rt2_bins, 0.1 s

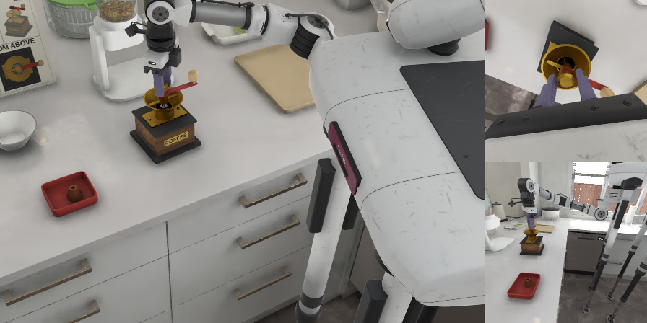R 621 434 182, 0 0 -100, 89 -45 0, 36. Camera -622 502 1116, 71 -16 -69, -18 -98 5

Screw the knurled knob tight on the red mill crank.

0 128 128 128 128 128 129 255
